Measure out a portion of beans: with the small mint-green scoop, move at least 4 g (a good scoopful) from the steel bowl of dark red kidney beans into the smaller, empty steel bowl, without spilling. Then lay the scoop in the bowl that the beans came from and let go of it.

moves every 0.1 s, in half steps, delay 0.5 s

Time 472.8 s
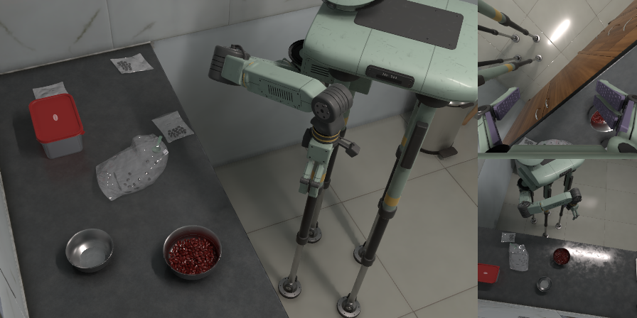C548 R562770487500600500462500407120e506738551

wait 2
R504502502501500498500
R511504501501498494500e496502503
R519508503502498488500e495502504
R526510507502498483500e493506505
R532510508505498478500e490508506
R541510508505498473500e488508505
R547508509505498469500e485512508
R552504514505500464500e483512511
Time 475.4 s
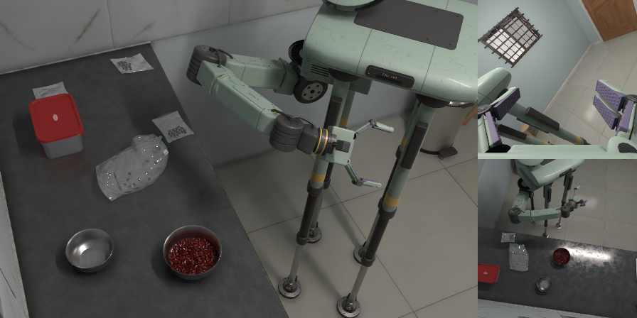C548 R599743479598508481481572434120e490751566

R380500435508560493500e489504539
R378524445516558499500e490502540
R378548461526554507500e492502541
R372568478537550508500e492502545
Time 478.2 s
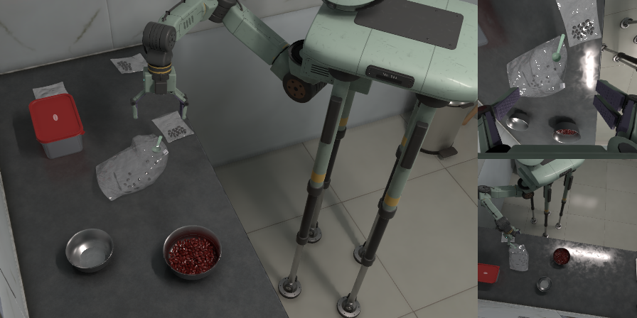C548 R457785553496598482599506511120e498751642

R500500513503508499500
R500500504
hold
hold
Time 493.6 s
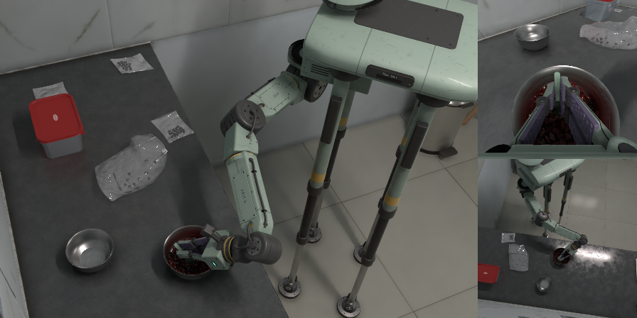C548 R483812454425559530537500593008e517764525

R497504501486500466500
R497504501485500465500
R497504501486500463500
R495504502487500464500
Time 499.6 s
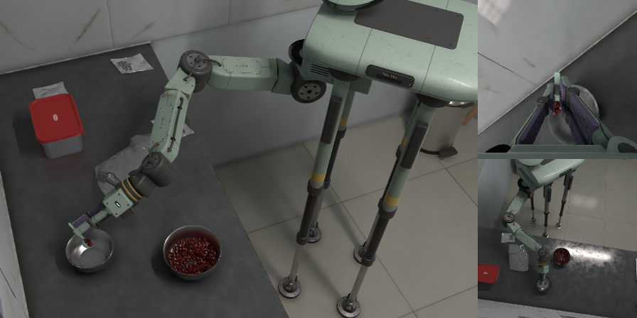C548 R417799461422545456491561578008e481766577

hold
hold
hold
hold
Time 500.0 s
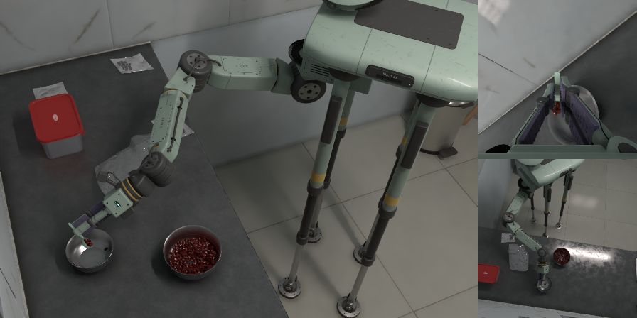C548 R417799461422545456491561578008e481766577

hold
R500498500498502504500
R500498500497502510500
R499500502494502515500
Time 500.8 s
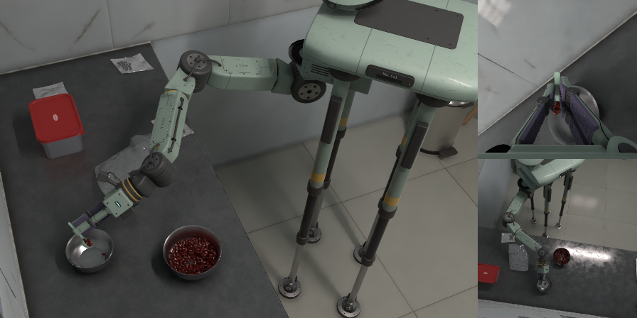C548 R417798461421542456489562578008e481766577

R507494504482502534500
R509484505482500534500
R510474503481500533500
R508458506481500533500
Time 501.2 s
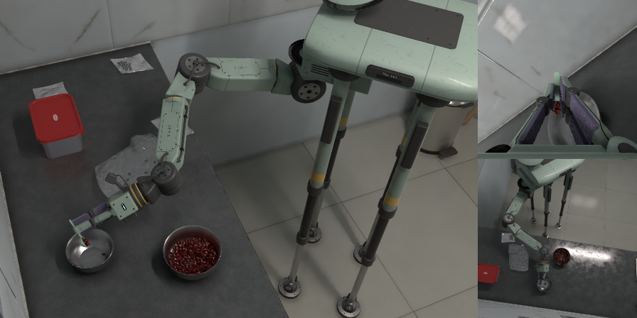C548 R417798462413521456478565573008e480771578

R509442505481500533500
R506432505481500533500e502498492
R504430505481500533500e503498490
R504432505482500534500e503502486
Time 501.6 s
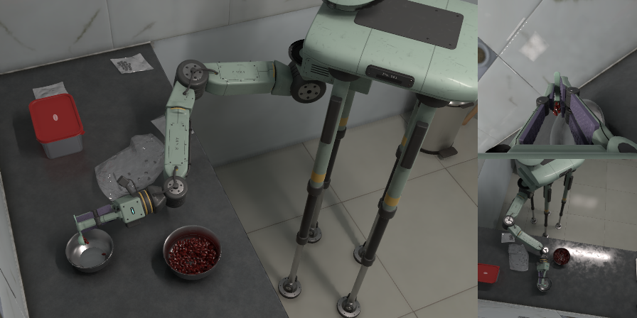C548 R419794463411493455462567564008e479777578

R504436505483502532500e505498482
R504446502485500524500
R504462500489500517500
R500490500496500507500
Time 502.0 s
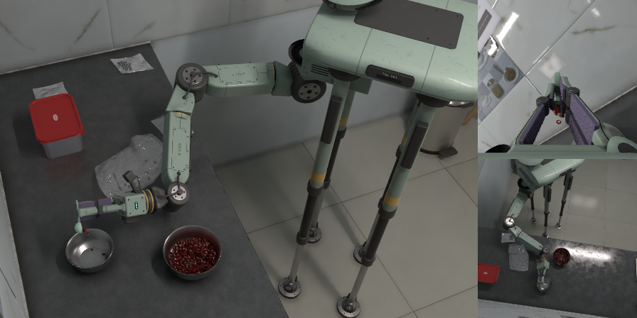C548 R420780464416465458446564554008e479778577

R499512497503500495500
R496534498508500484500
R494552499515500476500
R494566499518500471500e496498516
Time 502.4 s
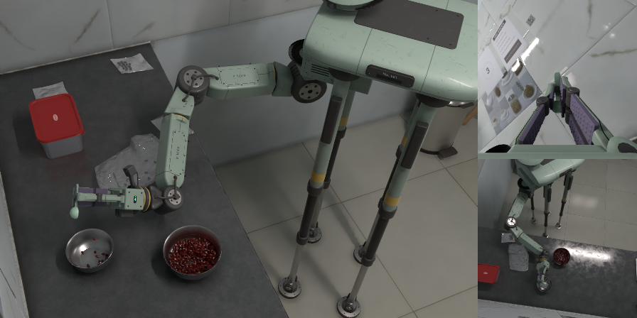C548 R421768465425445463434558548008e480778573

R496570495519500467500e497498514
R497570494519500467500e498498508
R493570496519500467500e498500508
R493560496519500467500e499494506
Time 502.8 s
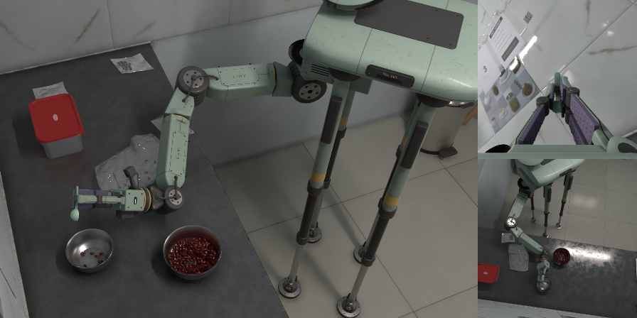C548 R420775464420455460440561551008e479779575

R491546495518500466500e501484503
R492528494518500466500
R494514495519500467500
R506504497519500467500
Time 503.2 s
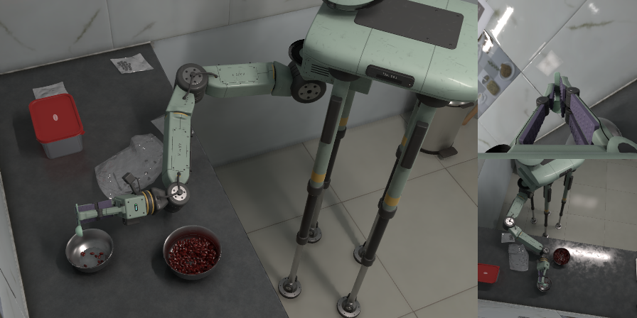C548 R419791463412482456456566561008e479778578

R522498496520500466500
R543494495519500467500
R562492494519500467500
R577496495520500466500e516458483
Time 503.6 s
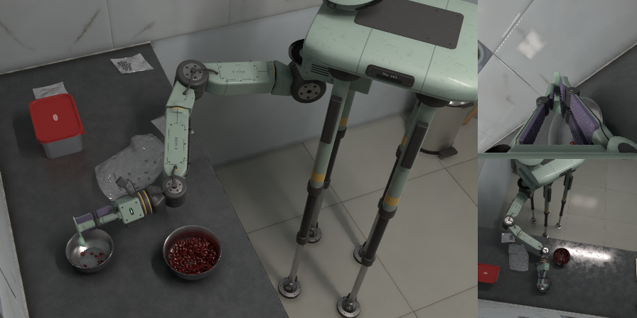C548 R417798462411510455473566570008e479774578

R585498497519500467500e516462482
R581498497516500470500e513474480
R566498499514502473500e511482479
R547500500512502481500
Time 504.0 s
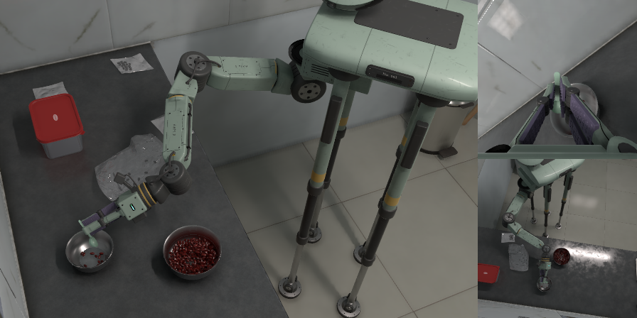C548 R426797461417538459488560579008e481765576

R530500500507500490500
R513500500503500495500
hold
hold
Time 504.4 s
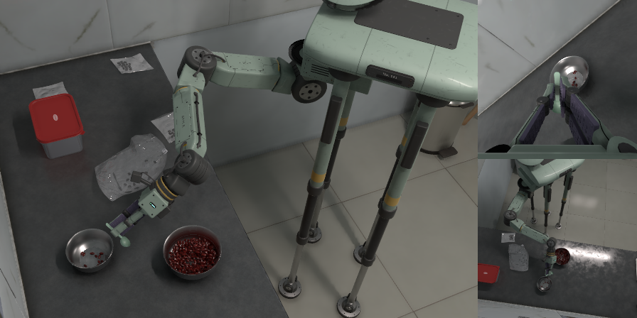C548 R444796461429561465501551586008e484758572

hold
hold
R506500501503504499500
R512500502505508498500
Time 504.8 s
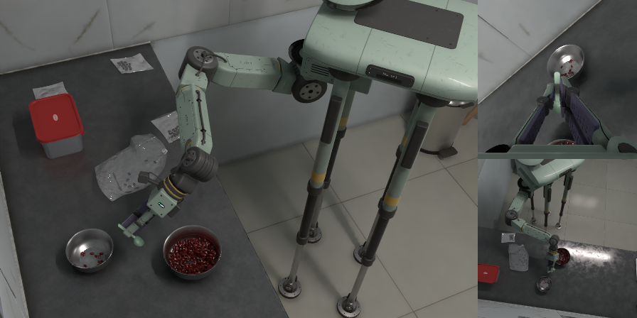C548 R448796460432565467503548588008e485758571

R523498503510514498500e511502465
R534498504516520499500e516510448
R542500502522524500500
R547498500527526501500
R549494501529524501500
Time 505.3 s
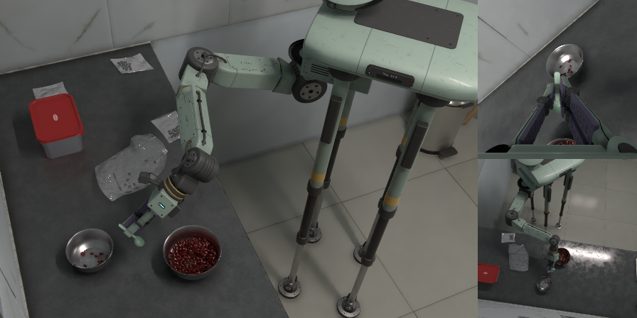C548 R449796461431566470506546589008e486757569

R549496501531522501500e555490421
R546498502533518502500e558492424
R546500499532516503500e558502429
R546510499528512503500e547512441
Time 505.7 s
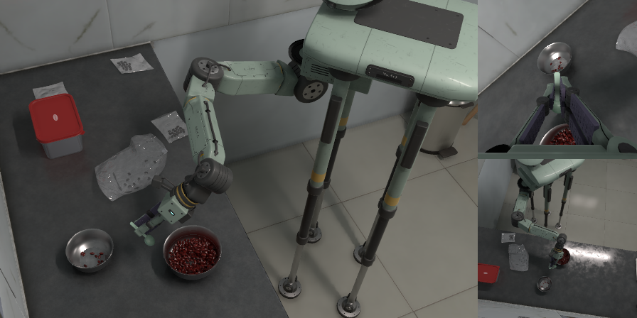C548 R458796461429570492521532592008e491758556

R543524500521508502500e532518460
R537538503514504503500e516520474
R530548502507502504500e506522485
R527550501505500507500e508514489
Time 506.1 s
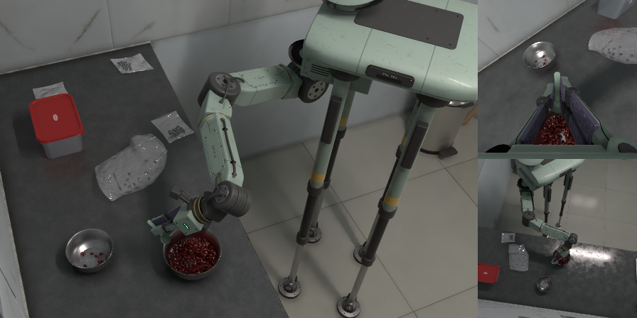C548 R468796461428567519534510593008e503757540

R521544500504500509500e510514485
R518532496504500509500e516508483
R520526492503500506500e522496484
R521514491499500502500
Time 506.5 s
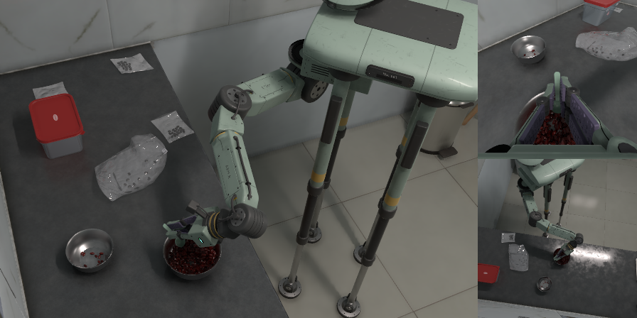C548 R477803462428563530538500593008e508761533

R523508491497500496500
R525506491497500492500
R525504491497500489500
R523504491493500483500
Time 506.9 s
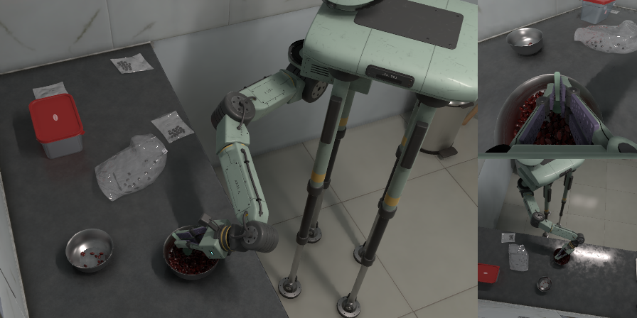C548 R481811461424556531538500593008e511762529

R514502494490500477500
R509502496488500471500
R504504497487500468500e475492525
R498506499486500466500
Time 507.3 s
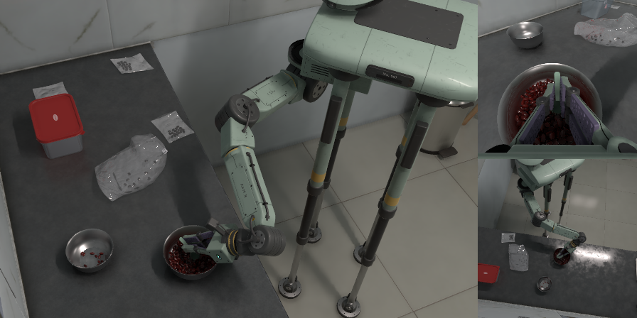C548 R486812459426561530538500593008e513763528

R497504501485500465500
R496506503486500463500
R496504503487500464500
R496504503486500466500
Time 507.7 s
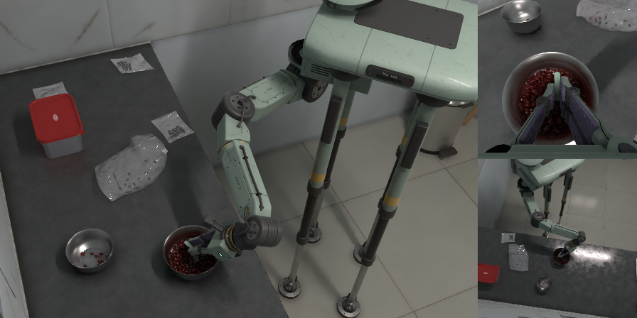C548 R489813458441577524538500593008e509762532

R496504503486500466500
R496500503485500468500e473512526
R497496501484500471500
R499488502482500482500
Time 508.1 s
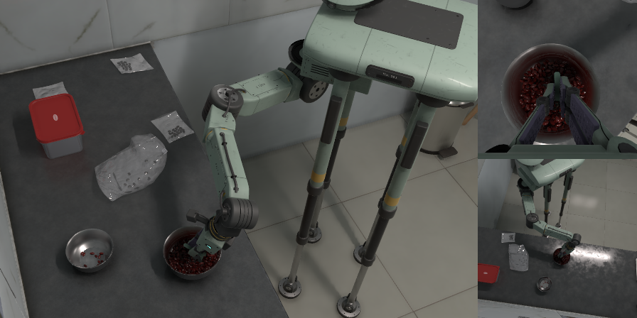C548 R488814458464592515538500593008e501764539

R499482502482500495500
R496476503481498510500
R497470505478500520500
R499466506477500526500
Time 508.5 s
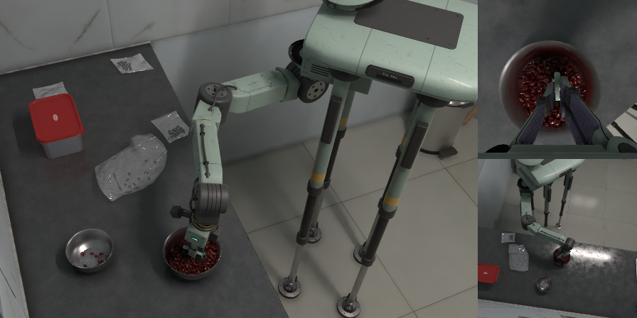C548 R487814459487599504538501593008e495767546

R499466506476500528500
R497470505480502526500
R495474504483502520500
R496482503488500514500
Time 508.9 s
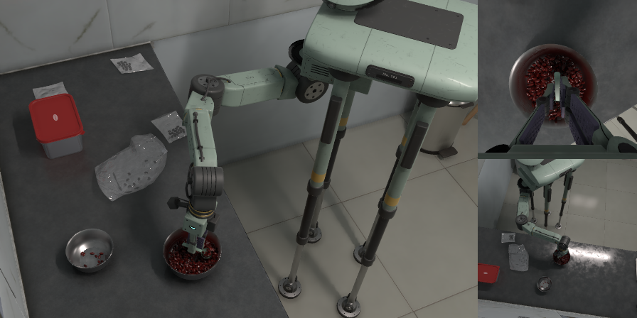C548 R487809459482598489537517591008e490765555

R499490502493500510500
hold
R500498500499500502500
R500500500
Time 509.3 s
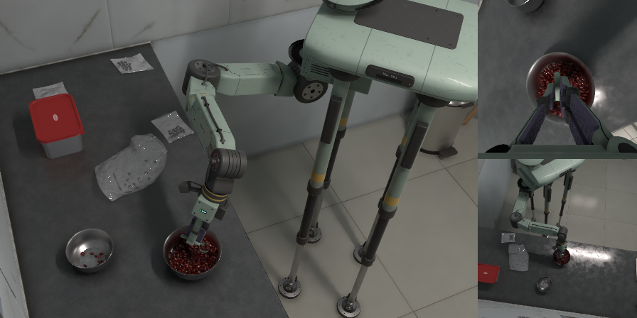C548 R486802461464590474532538587008e487760563

hold
R498500499
R489500499503500499500
R478502500504498497500
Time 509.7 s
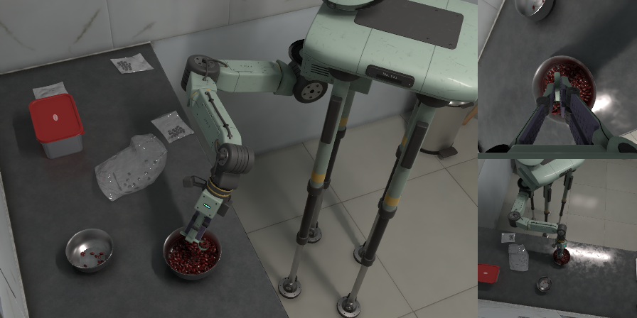C548 R486801461460587471530543585008e487759565

R459502497505496496500
R443502497508496493500
R428502496511494492500
R421502495510494494500
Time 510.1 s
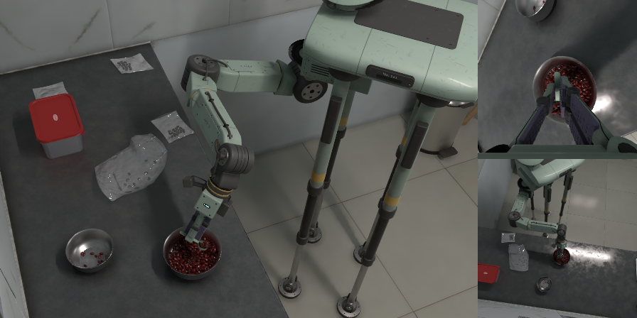C548 R485801461460587471530542586008e487759565

R415502498509494496500e505504487
R417504499507492499500
R413502502504492500500
R414502505502492501500
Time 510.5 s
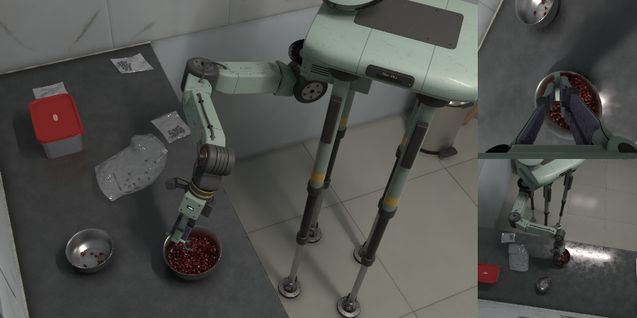C548 R473801460465590476529535589008e486762563

R413502506501494503500
R419500505500494504500
R419500505500494504500e510502481
R418500506500496504500e515500472
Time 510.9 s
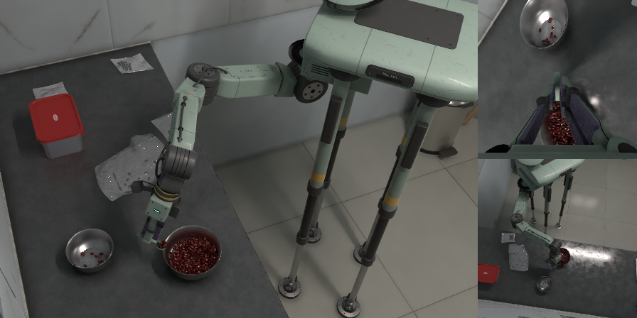C548 R455802460469593479525529592008e487764560

R422498507498496508500
R428500503494498511500
R444498500492500516500
R458496498488502523500
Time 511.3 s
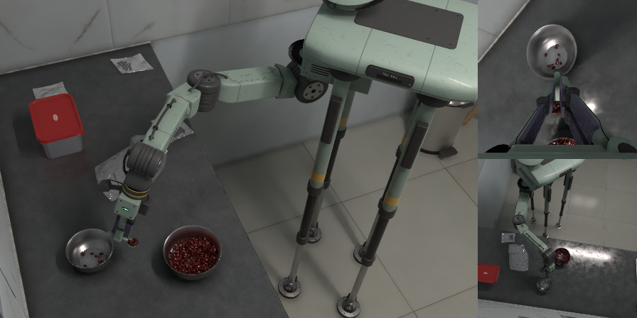C548 R436802461469593479520528594008e489766556

R471494499487502529500
R486494497485502533500
R493492496484502535500e474494563
R495492497484502535500e481488553
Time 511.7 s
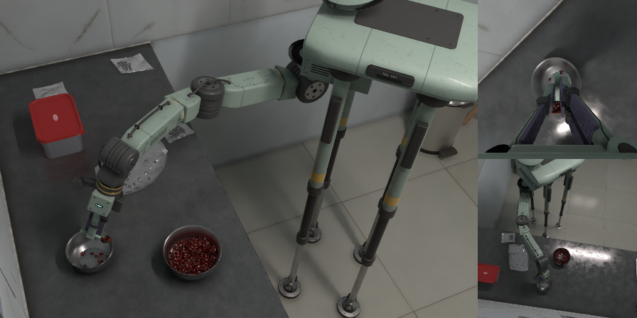C548 R421802462463590475516532593008e491767552

R499492497484502535500e485496546
R501494498484504535500e488500536
R500494500485504533500
R500492500484502535500
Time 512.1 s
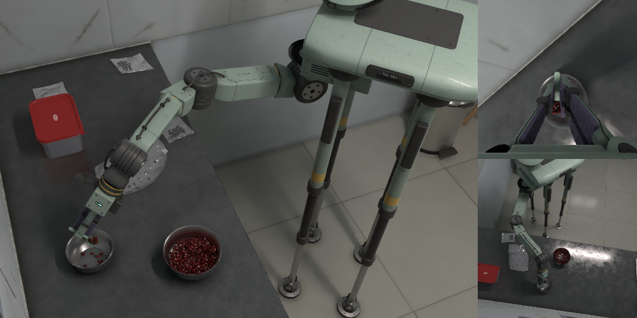C548 R416801462443575467508545589008e484768565

R502494501484500535500
R502496501483502532500
R503496499483500532500
R504498502482500534500
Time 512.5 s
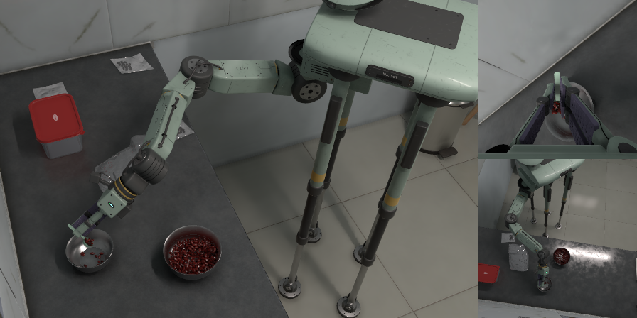C548 R416799462425553462497556583008e482767573

R504498505481500533500
R507494504481500533500
R507482504481500533500e497526501
R507470504481500533500
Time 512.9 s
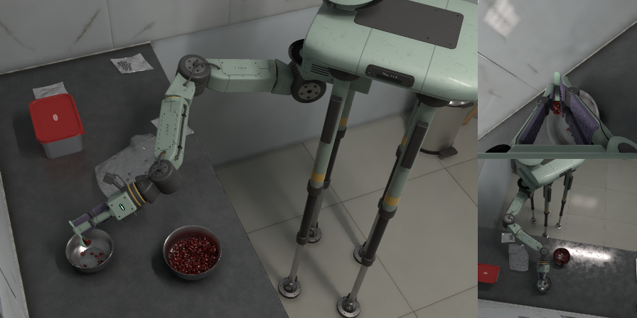C548 R417798461414527457482563576008e480771577

R508456506481500533500
R508444506481502533500
R506432505482502534500
R505428503482500534500e503496486
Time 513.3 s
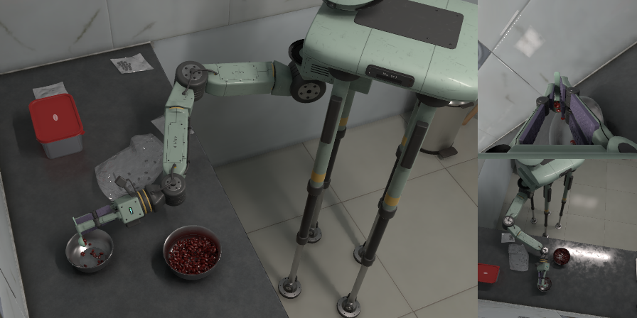C548 R418796462411499455466567566008e479778579

R505428503481500533500e505490482
R507436504482500529500
R505446503487500525500
R502464501491500518500
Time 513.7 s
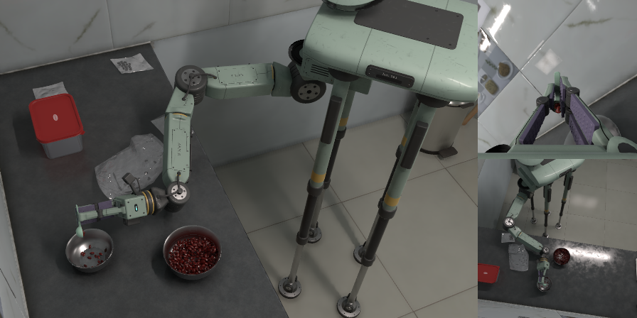C548 R420784464415471457449565557008e479781578

R500490500496502507500
R498514499503500495500
R496536500509500482500
R493552501513500475500
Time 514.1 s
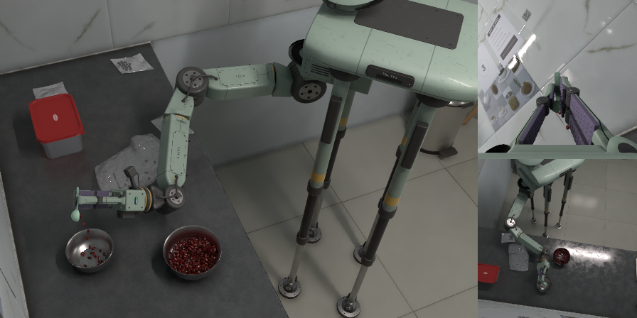C548 R421770464424448462435559548008e479780575

R493564496517500473500e497498514
R492570494518500469500
R492570494519500467500
R493568492520500466500
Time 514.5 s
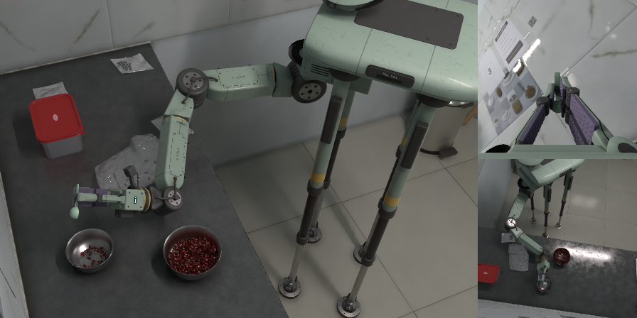C548 R421772464422451461437560550008e479780575

R495556493519500467500
R497546494519500467500
R493528496518500466500e503470499
R493516496518500466500
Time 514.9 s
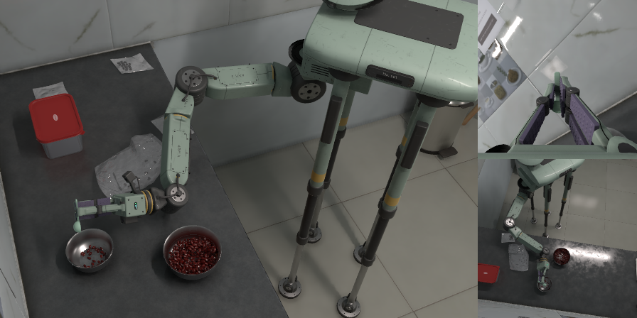C548 R419787463414475456452566558008e479781578

R506504497519500467500
R522500498519500467500
R544496498519500467500
R563496497520500466500
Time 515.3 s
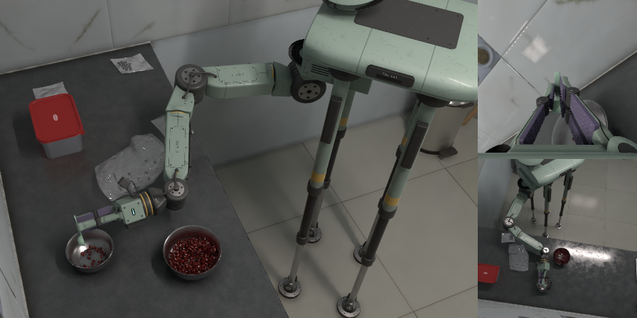C548 R418797462411504455469567567008e479778578

R579494496520500466500e514458482
R582496498519500467500e515462481
R580496499518500471500
R569498498514502473500
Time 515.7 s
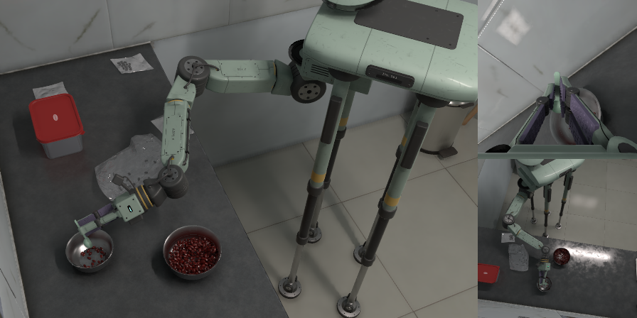C548 R422798461415531457484562577008e480770577

R548500498510502481500
R528502499507500490500
R511502501503500495500
R502500501
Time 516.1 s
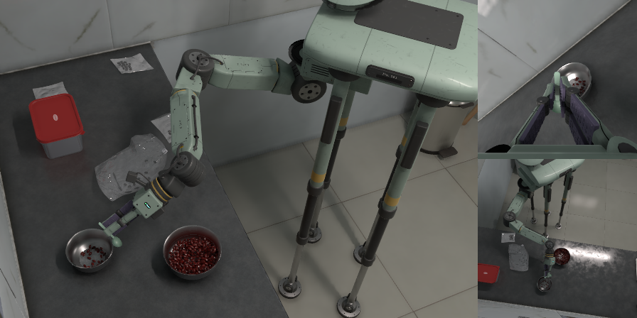C548 R440796461426556463498553585008e483762574

hold
hold
R505500498502502496500
R513502498505504491500
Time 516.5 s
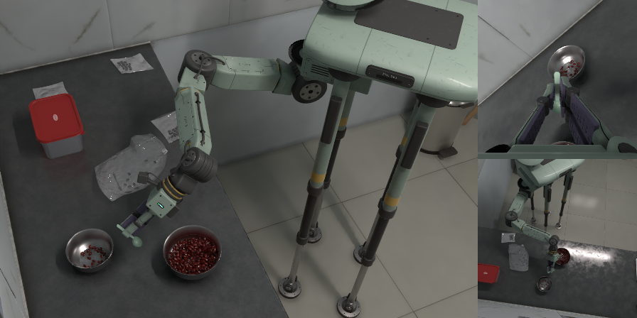C548 R448797460432565466503548588008e484761571

R524502497507506486500
R533502497512508481500
R542502497515508476500e519490460
R549502496516510474500e522488457
R552502496517510473500
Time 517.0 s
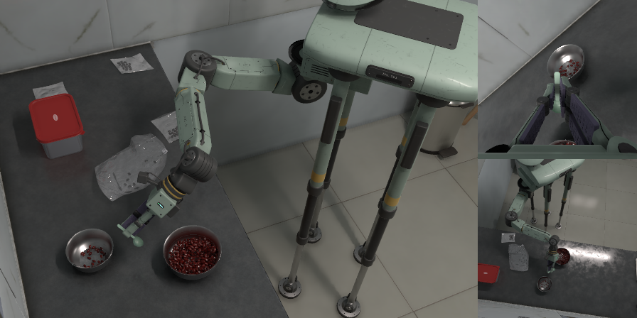C548 R448797460433567468505547588008e485761570

R550504495519510472500
R548506494519510472500
R547506493520510474500
R548508494520510474500
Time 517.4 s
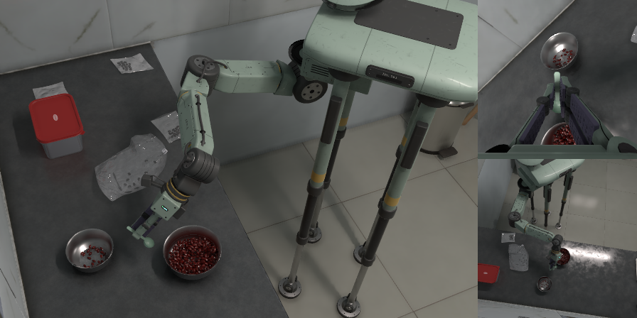C548 R456797460443579478517537591008e488759561

R548512494518508474500
R545524496512506473500
R542538497505504473500
R534548500500502475500e490526502
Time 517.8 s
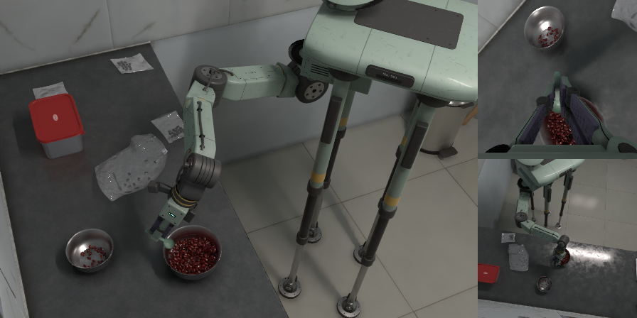C548 R467798458460591494530519593008e495760549

R528550499495502479500
R518546500495500484500
R508538502495500488500
R502530501496500491500
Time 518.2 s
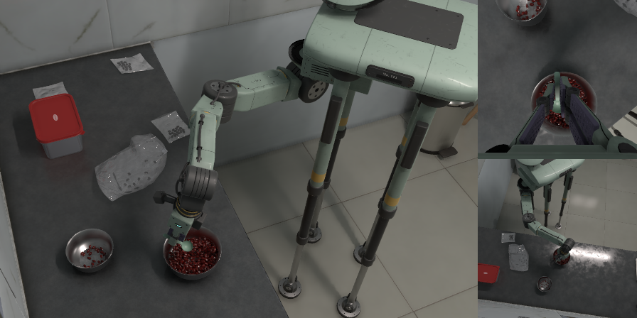C548 R478802457480598506537502593008e499764541

R500524500497500494500
R500516500
R500510500499500497500
R500506500
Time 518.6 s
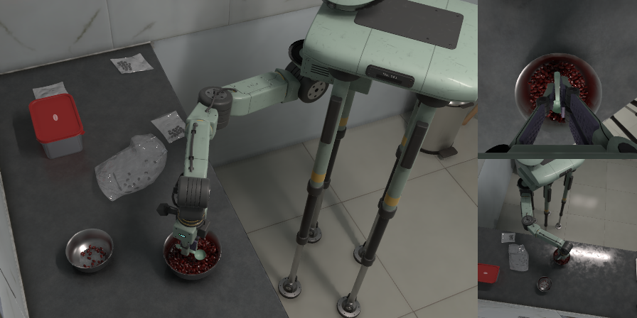C548 R483812457494600504538499593008e496770543

hold
hold
hold
R500502500502500501520
